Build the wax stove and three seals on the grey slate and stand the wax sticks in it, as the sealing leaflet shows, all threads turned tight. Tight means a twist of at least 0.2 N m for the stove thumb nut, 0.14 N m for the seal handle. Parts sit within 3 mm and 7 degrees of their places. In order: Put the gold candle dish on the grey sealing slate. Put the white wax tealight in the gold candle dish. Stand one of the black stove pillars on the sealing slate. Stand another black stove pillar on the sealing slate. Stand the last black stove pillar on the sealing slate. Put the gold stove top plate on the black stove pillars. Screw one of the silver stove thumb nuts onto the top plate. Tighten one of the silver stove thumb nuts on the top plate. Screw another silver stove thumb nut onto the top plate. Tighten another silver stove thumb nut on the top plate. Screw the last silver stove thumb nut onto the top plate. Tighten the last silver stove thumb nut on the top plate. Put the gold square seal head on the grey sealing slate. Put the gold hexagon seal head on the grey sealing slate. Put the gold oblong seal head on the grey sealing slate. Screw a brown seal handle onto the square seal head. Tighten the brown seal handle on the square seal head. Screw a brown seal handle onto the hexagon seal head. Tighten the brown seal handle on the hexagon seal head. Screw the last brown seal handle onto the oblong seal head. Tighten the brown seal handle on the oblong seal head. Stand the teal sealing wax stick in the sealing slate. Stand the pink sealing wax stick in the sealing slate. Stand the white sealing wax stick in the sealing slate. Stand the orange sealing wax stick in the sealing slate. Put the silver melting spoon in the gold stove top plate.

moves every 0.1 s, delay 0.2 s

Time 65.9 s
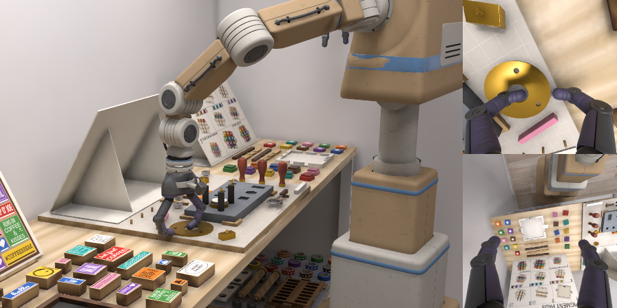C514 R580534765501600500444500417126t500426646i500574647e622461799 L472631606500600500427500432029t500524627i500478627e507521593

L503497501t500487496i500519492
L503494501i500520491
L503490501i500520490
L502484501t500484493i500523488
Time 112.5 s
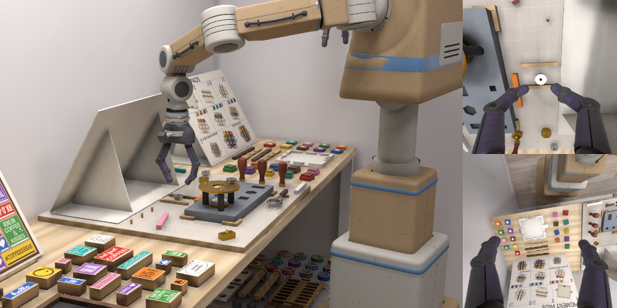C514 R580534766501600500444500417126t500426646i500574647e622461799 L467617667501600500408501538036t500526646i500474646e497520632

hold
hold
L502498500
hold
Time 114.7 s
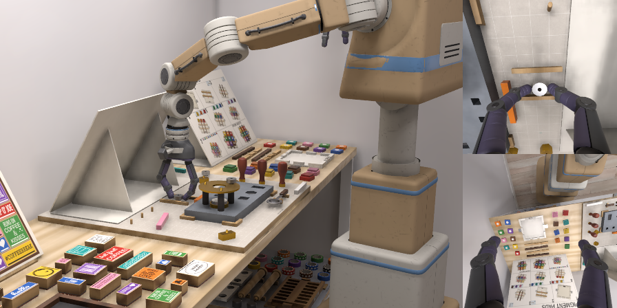C514 R580534765501600500444500417126t500426646i500574647e622461799 L466626668500600500408500538023t500519646i500480647e498525635

Lt500492496i500512495
Lt500487494i500520491
Lt500485494i500522490
L502497500i500521491
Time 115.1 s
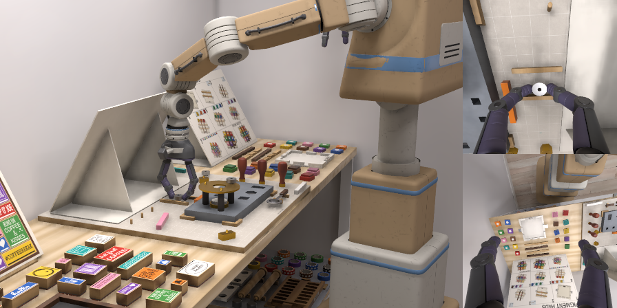C514 R580534765501600500444500417126t500426646i500574647e622461799 L466626667500600500408500538019t500517645i500482646e498525635

L502491500
L502482499500499500500
L503469498500494500500e496480489
L505461495500487500500e496476482
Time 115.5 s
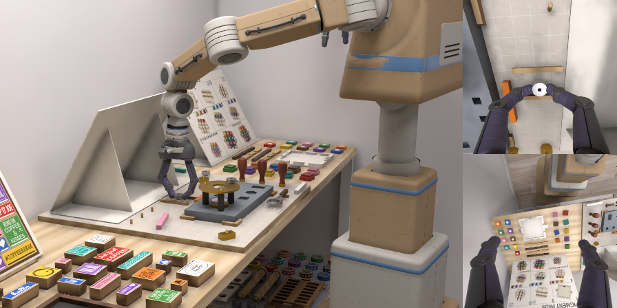C514 R580534766501600500444500417126t500426646i500574647e622461799 L467624667500600500408500538018t500517645i500483646e498523634

L509464490500474500500e497482478
L513472485500461500500
L515480481500453499500
L516488480500450499500
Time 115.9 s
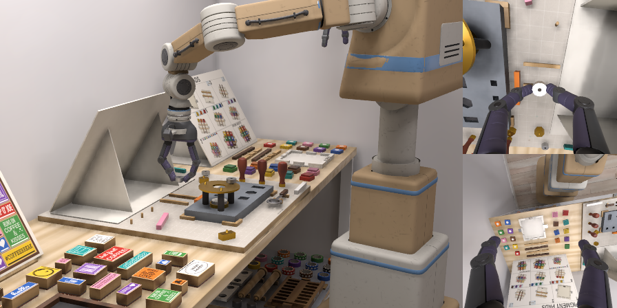C514 R580534766501600500444500417126t500426646i500574647e622461799 L469609664499600500400499504018t500517645i500483646e496515623

L516492480500450499500
L515492481500449499500e504496480
L515492482500450499500e504494482
L516492481500449500500e504491482
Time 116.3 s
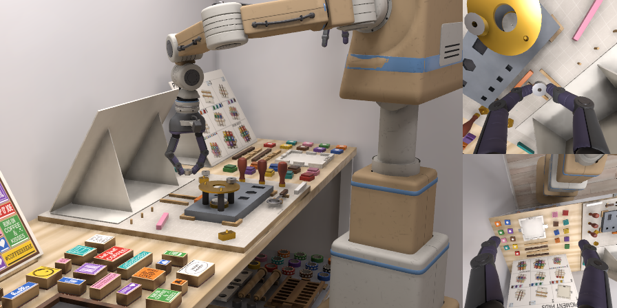C514 R580534765501600500444500417126t500426646i500574647e622461799 L474606657499600501416500445018t500517645i500483646e498515612

L517492480500449500500e505493481
L516492481500449499500
L516492481500449499500
L516492481500448500500e508494481
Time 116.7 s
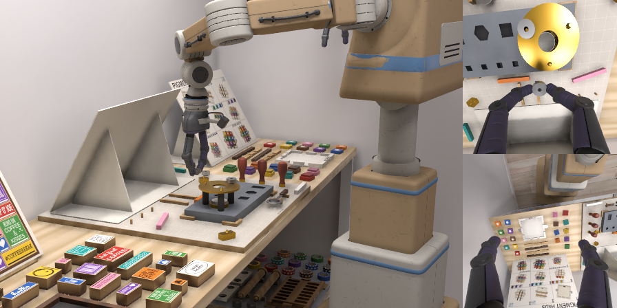C514 R580534765501600500444500417126t500426646i500574647e622461799 L480603649499600500473500404018t500517645i500483646e501512603

L516492481500449500500e508492482
L515492482500450499500
L516492481500449499500
L516492481500450500500
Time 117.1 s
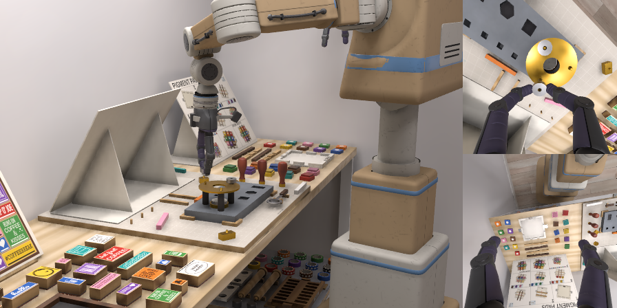C514 R580534765501600500444500417126t500426646i500574647e622461799 L486601641499600500544500410018t500517645i500483646e505510594

L515493481500451500500
L514495483500454500500
L512499487500463500500
L509503490500473500500
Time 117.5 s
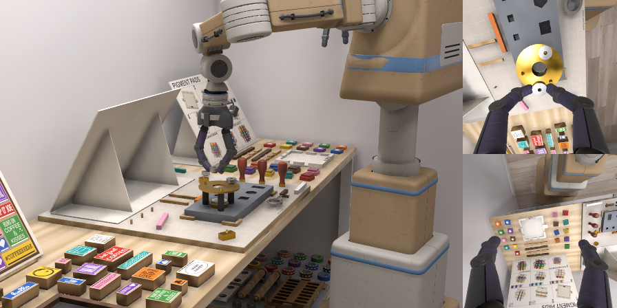C514 R580534765501600500444500417126t500426646i500574647e622461799 L492598633500600500592500460018t500517645i500483646e510510586

L506508494500484500500
L503510498500493500500
L502509500
L501506501
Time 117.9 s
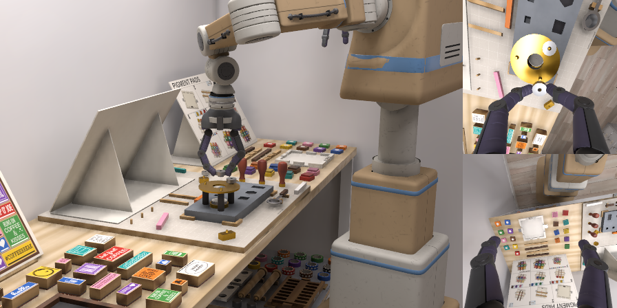C514 R580534765501600500444500417126t500426646i500574647e622461799 L495601629500600500600500494018t500517645i500483646e512511584

hold
L501500500
hold
hold
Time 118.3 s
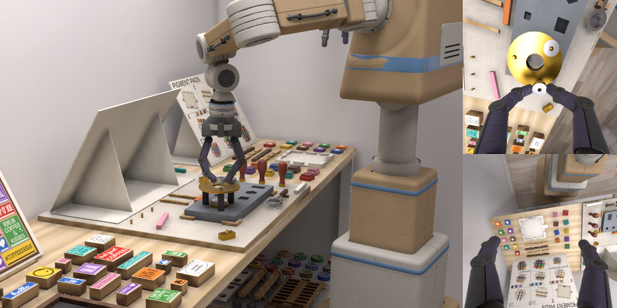C514 R580534765501600500444500417126t500426646i500574647e622461799 L495604629500600500600500494018t500517645i500483646e511511584

hold
L502499502
L502500503
L501502502
L501503500
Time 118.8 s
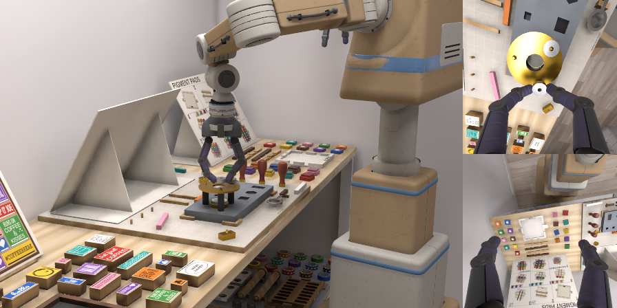C514 R580534765501600500444500417126t500426646i500574647e622461799 L495604630500600500600500494018t500517645i500483646e511512585

L502503500
L502503500
L501504500
L501504500
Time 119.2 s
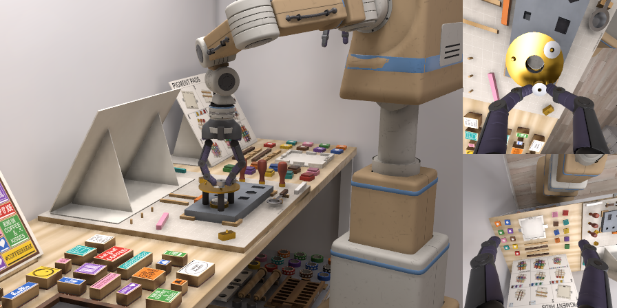C514 R580534765501600500444500417126t500426646i500574647e622461799 L495606630500600500600500494018t500517645i500483646e511512585

hold
hold
hold
L502499501500524500500
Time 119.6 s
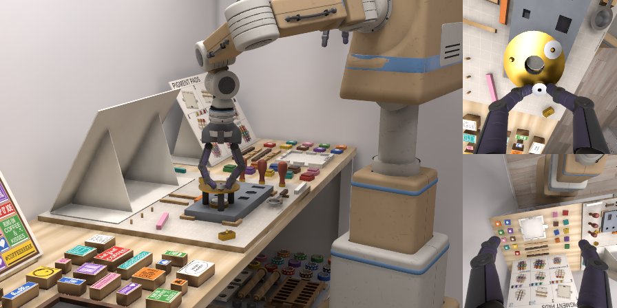C514 R580534765501600500444500417126t500426646i500574647e622461799 L495607630500600500600500494018t500517645i500483646e511513585

L502499500500548500500e498496502
L502499500500559500500i500520492
L501499500500561500500
L501499500500561500500
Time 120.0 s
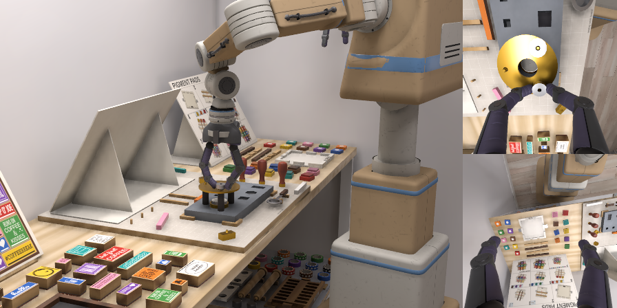C514 R580534765501600500444500417126t500426646i500574647e622461799 L495607629500600500582500443018t500517645i500483646e510512586

L501498500500562500500
L502499500500562500500
L502499500500561500500
L501499500500562500500
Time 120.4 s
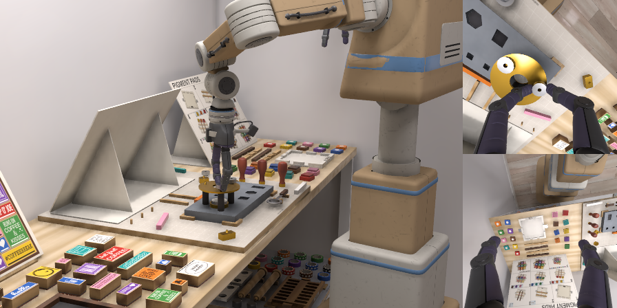C514 R580534765501600500444500417126t500426646i500574647e622461799 L495608629500600501499500400018t500517645i500483646e511512585

L501499500500560500500
L501499500500560501500e498497502
L501499500500562501500
L501498500500562500500
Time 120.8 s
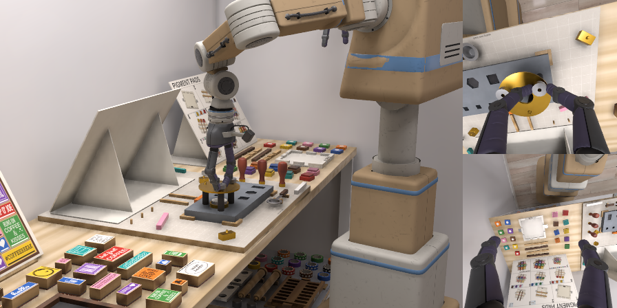C514 R580534765501600500444500417126t500426646i500574647e622461799 L494608629500600501431501428018t500517645i500483646e511512585

L501499500500561500500
L501499500500561500500
L501499500500562501500
L501499500500561501500
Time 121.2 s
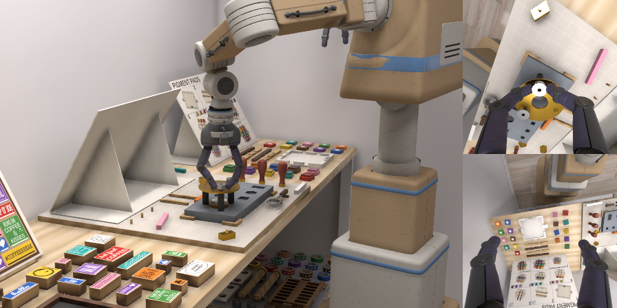C514 R580534765501600500444500417126t500426646i500574647e622461799 L494608630501600501402501518018t500517645i500482646e510511586

L501499500500561501500e497496503
L501499500500561500500
L501498500500561500500
L501499500500561500500
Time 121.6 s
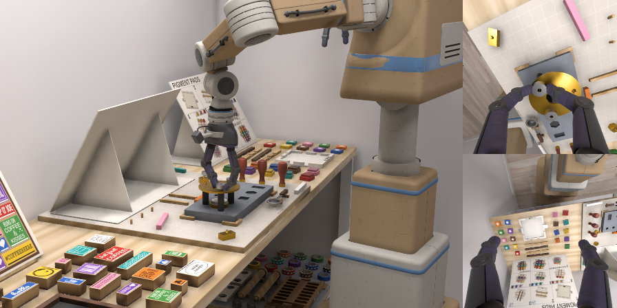C514 R580534765501600500444500417126t500426646i500574647e622461799 L494608630501600500441500581018t500517645i500483646e510510586

L501499501500562501500
L501499500500560501500
L501499500500561500500
L501499500500561500500
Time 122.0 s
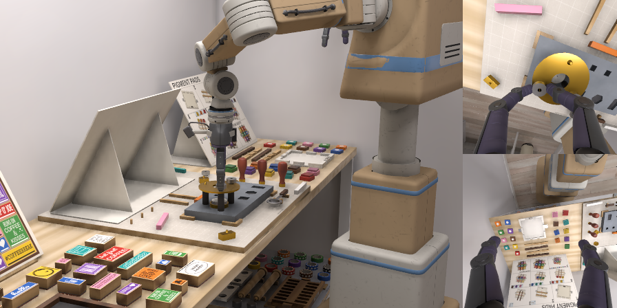C514 R580534765501600500444500417126t500426646i500574647e622461799 L495608630500600500534500594018t500517645i500483646e510510587

L501499500500557500500
L501498500500537500500
L501499500500515500500
L501499501
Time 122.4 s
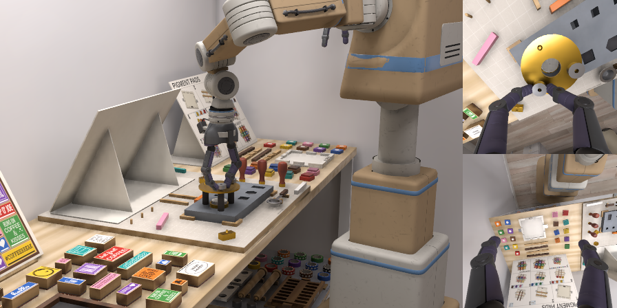C514 R580534765501600500444500417126t500426646i500574647e622461799 L495608630500600499584500554018t500517645i500483646e510510587

hold
Lt500490496i500514495
Lt500497499i500505499
L501499500500498500500t500501500i500499500
L501499500500496500500t500503500i500497500e498497502
L501499500500491500500t500503500i500497500
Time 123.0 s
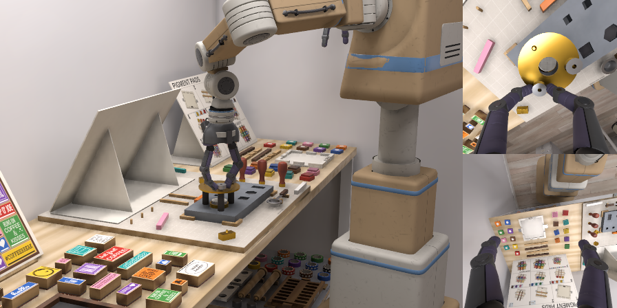C514 R580534765501600500444500417126t500426646i500574647e622461799 L494608630500600500584500555020t500518646i500482646e509510587

L501498501500472500500
L502498500500451500500
L502497500500439501500t500501500i500499500
L502497499500437501500t500502500i500499500
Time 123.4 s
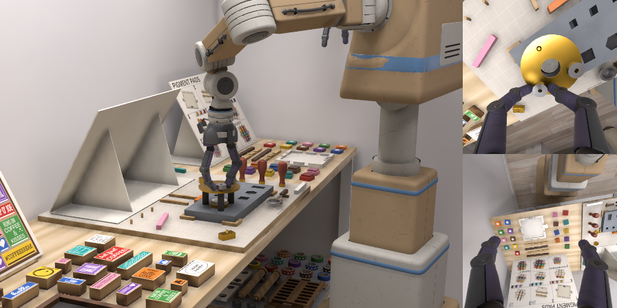C514 R580534765501600500444500417126t500426646i500574647e622461799 L494608630501600500566500575025t500521646i500479646e509510587

L501497500500438500500i500498500
L501498500500437500500
L501498500500438500500e498500503
L502498500500437500500
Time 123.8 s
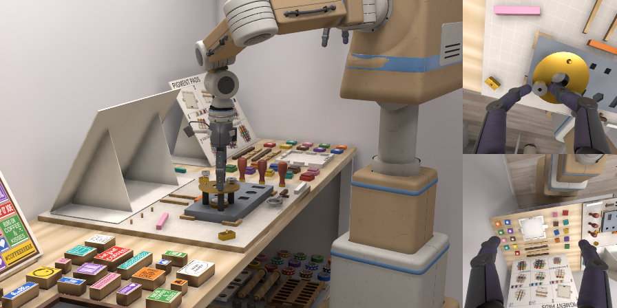C514 R580534765501600500444500417126t500426646i500574647e622461799 L494607630501600500484500599028t500523646i500478646e510511586

L502498500500437500500
L502499500499437500500
L501498500499437500500
L501498501500436500500
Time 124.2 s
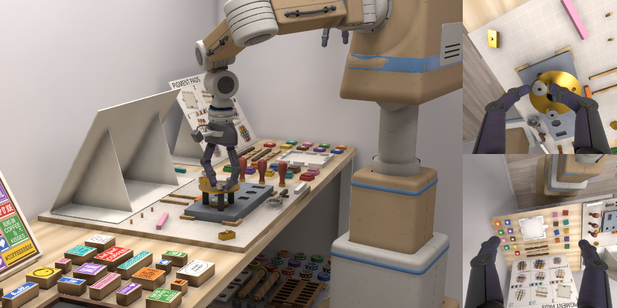C514 R580534765501600500444500417126t500426646i500574647e622461799 L495607629500600501414500550029t500523646i500477646e510511586

L501498501500438501500e499497500
L502499500500437500500
L501498500500437500500
L502498500500439500500
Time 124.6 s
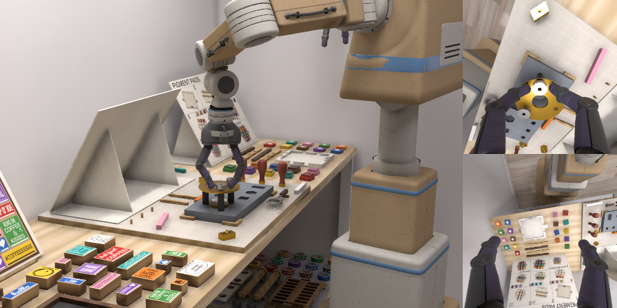C514 R580534765501600500444500417126t500426646i500574647e622461799 L494607630500600500412500453029t500523646i500477646e510511586

L501498501500438500500
L502499500500437500500
L501498500500438500500
L502498500500437500500
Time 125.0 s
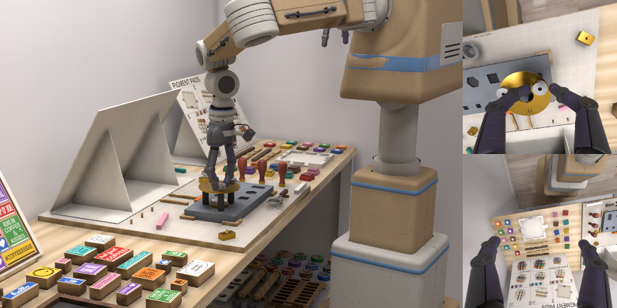C514 R580534765501600500444500417126t500426646i500574647e622461799 L494607630500600500469500405029t500523646i500477646e510512586

L501498500500437500500
L501499500500437500500e498499502
L501499501500438500500
L502499501500438500500
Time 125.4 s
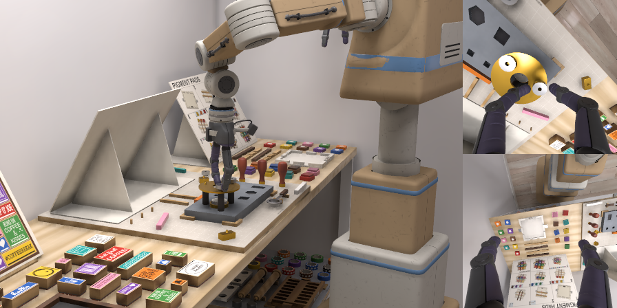C514 R580534765501600500444500417126t500426646i500574647e622461799 L494607629500600500554500416029t500523646i500477646e511512586

L502499500500439500500
L502499500500440500500
L501498500500462501500
L501498500500485500500
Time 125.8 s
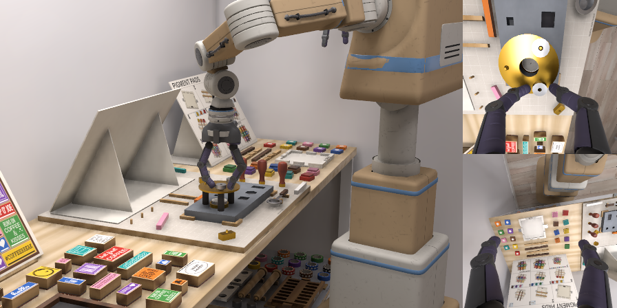C514 R580534765501600500444500417126t500426646i500574647e622461799 L494607630500600500599500489029t500523646i500477646e511513586

hold
hold
L502498500500500501500t500496500i500504500
hold
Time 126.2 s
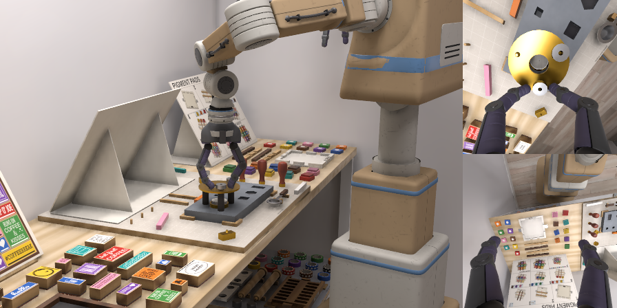C514 R580534765501600500444500417126t500426646i500574647e622461799 L494607629501600500599499512029t500523646i500477646e511513586

Lt500496500i500504500
L501499501t500496500i500504500
Lt500499500i500501500
Lt500495498i500508497
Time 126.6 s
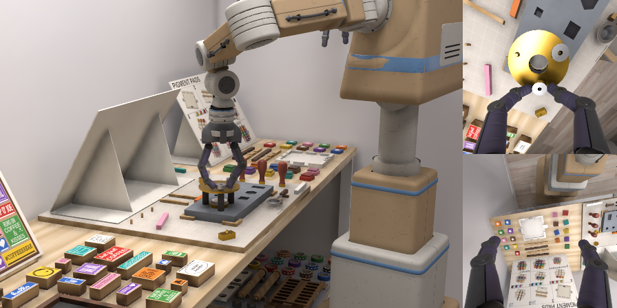C514 R580534765501600500444500417126t500426646i500574647e622461799 L495607630500600500599500512022t500519646i500481647e511513585

Lt500490496i500516494
Lt500486495i500520492
L501498500500504500500t500487495
L501498500500525500500t500486495
L501498500500548500500i500519493
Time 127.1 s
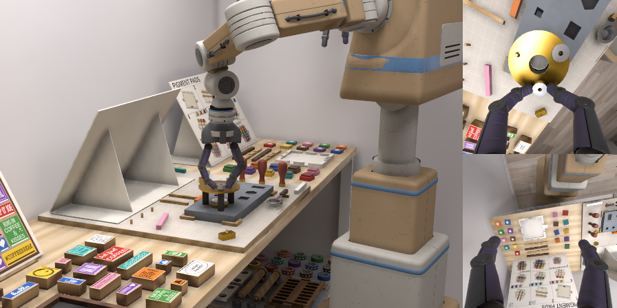C514 R580534765501600500444500417126t500426646i500574647e622461799 L494607629500600500600500507019t500518646i500483646e511513585

L501498500500560500500e498497502
L501498500500563500500
L501498501500562500500
L501499501500563500500
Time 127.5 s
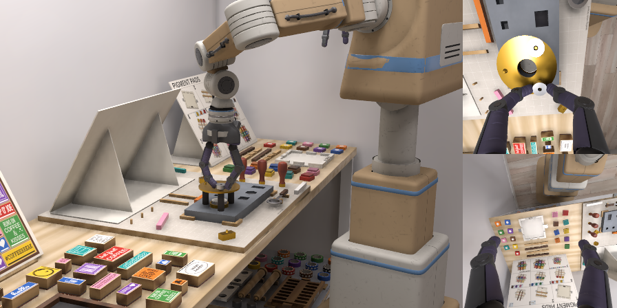C514 R580534765501600500444500417126t500426646i500574647e622461799 L494607629500600500572500430019t500518646i500483646e510512586

L501499501500563500500
L502498501500564500500
L502498500500563500500e498497502
L502499500500564500500
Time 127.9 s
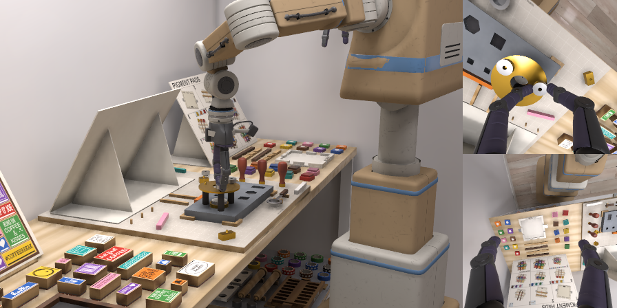C514 R580534765501600500444500417126t500426646i500574647e622461799 L494607630500600500503500400019t500518646i500483646e510512586

L501498501500563500500
L502498501500564500500
L502499501500563500500
L502499500500562501500
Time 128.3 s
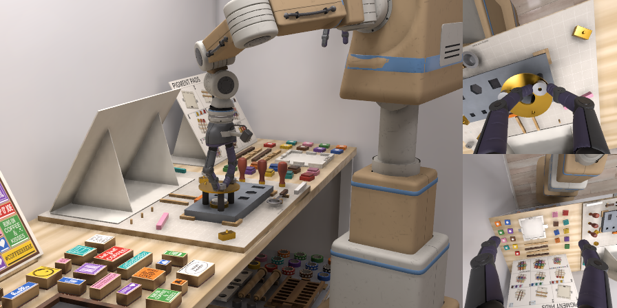C514 R580534765501600500444500417126t500426646i500574647e622461799 L494607630500600500423500437019t500518646i500483646e510512586

L502498500500563500500e499496500
L502498500500563500500
L501499501500563500500
L502499500500564500500
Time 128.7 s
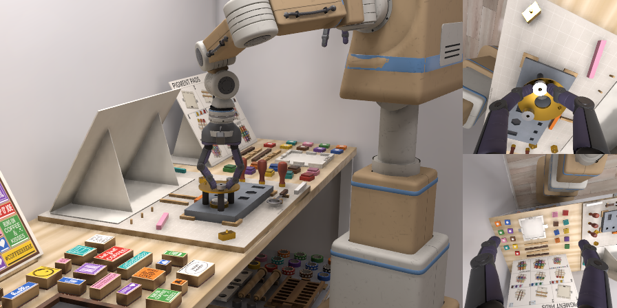C514 R580534765501600500444500417126t500426646i500574647e622461799 L495607630500600500405500531019t500518646i500483646e510511586

L502498500500563500500
L502498500500562500500
L501499500500562500500
L501499500500563500500e498498502
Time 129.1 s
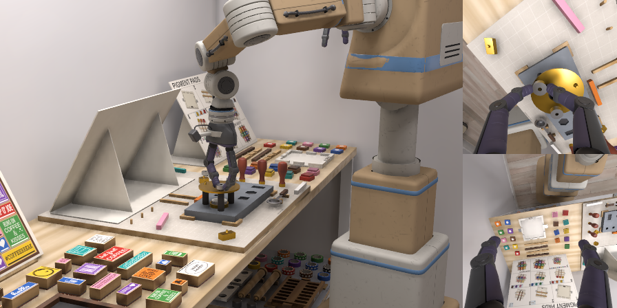C514 R580534765501600500444500417126t500426646i500574647e622461799 L495607630500600500464500593019t500518646i500483646e510511586

L502498500501563500500
L502498500501562500500
L501499500500563500500
L501499500500559501500e498497502
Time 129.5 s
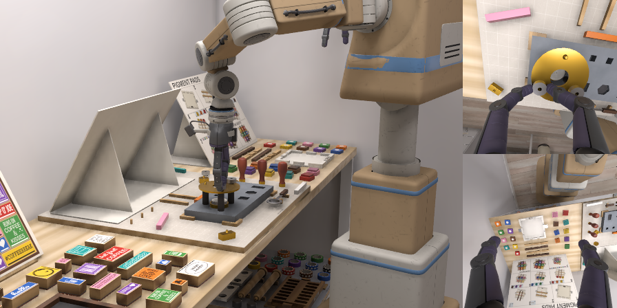C514 R580534765501600500444500417126t500426646i500574647e622461799 L495607630500600500541499591019t500518646i500483646e510510586

L501498500500537500500
L501498500500515500500
hold
hold
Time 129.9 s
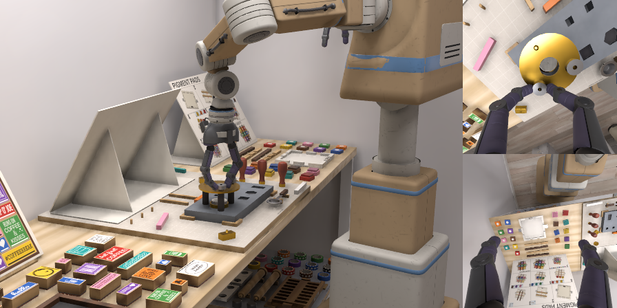C514 R580534765501600500444500417126t500426646i500574647e622461799 L495607630500600500584500555019t500518646i500483646e510509587

L501498500500499500500t500490496i500514495
L501498500500498500500t500496499i500505499
L501498500500496500500t500501500i500499500
L502498500500490500500t500503500i500497500
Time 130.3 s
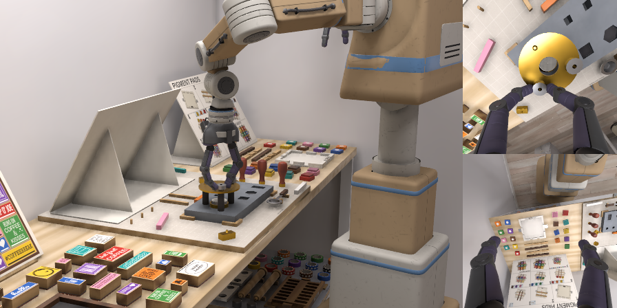C514 R580534765501600500444500417126t500426646i500574647e622461799 L494607629500600500583500556020t500519646i500482647e510509587

L502499500500471500500t500504500i500496500
L502499500500451500500
L501498501500441500500
L501497501500438501500i500498500
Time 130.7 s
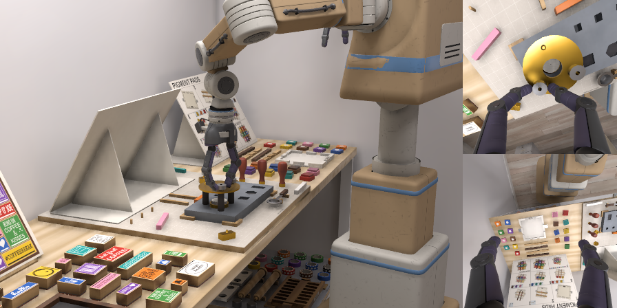C514 R580534765501600500444500417126t500426646i500574647e622461799 L495607629500600500546499589028t500523646i500479647e510510586

L501498501500439500500
L502498500500439500500t500501500
L502498500499437500500e498499502
L501498500499437500500
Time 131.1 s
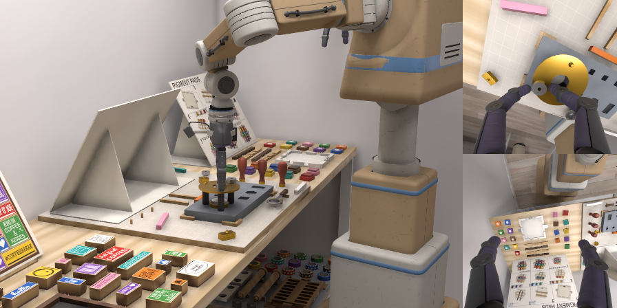C514 R580534765501600500444500417126t500426646i500574647e622461799 L495607630500600501462500592030t500523646i500477647e510511586

L501498501500437500500
L502499500500437500500
L501498500500438500500
L501498500500438500500
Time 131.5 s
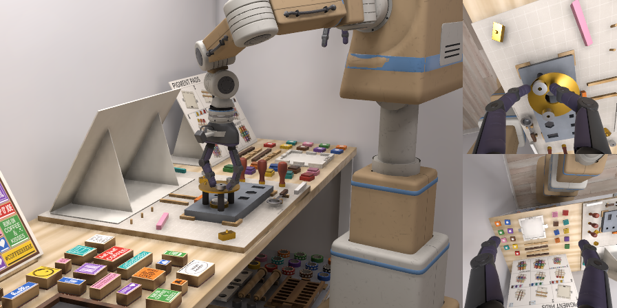C514 R580534765501600500444500417126t500426646i500574647e622461799 L495607629500600500404500529030t500524646i500477647e510511586

L501498500500437500500e498498502
L502498501500438500500
L501498501500438500500
L501499500500438500500
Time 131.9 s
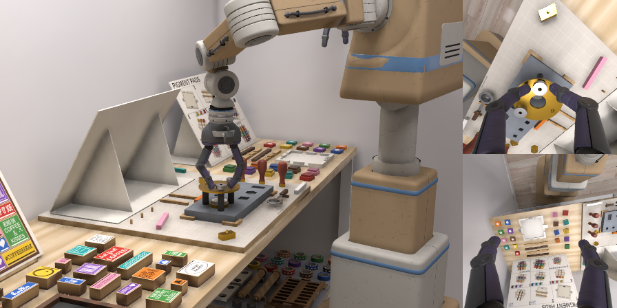C514 R580534765501600500444500417126t500426646i500574647e622461799 L495607630500600501418500443030t500524646i500477647e510511586

L501499500500438500500
L502498500500439500500
L502498500500438500500
L501499500500438500500
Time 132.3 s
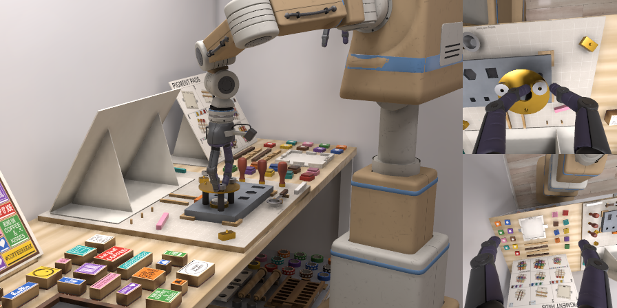C514 R580534765501600500444500417126t500426646i500574647e622461799 L495607630500600500492500400030t500524646i500477647e511512585

L501499500500438500500e498498502
L502499500500438500500
L502498501500438500500
L502499501500437500500
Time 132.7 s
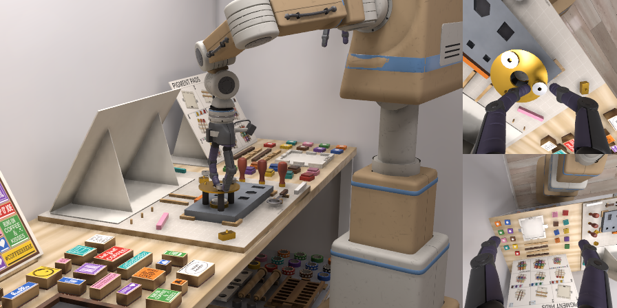C514 R580534765501600500444500417126t500426646i500574647e622461799 L495607629500600500572500431030t500524646i500477647e510511586

L501499500500438500500
L501499500500442500500
L501499500500462500500
L502499500500484500500
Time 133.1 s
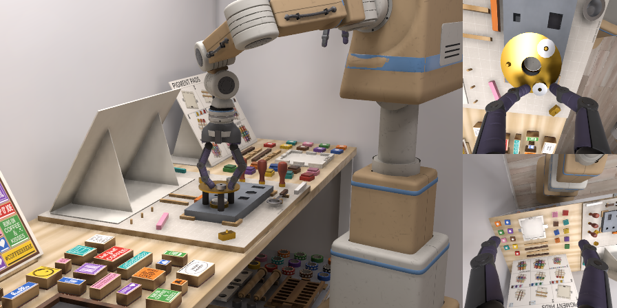C514 R580534765501600500444500417126t500426646i500574647e622461799 L495607629500600500600500507030t500524646i500477647e510513586

hold
hold
Lt500495500i500505500
L501498501
Lt500495500i500505500
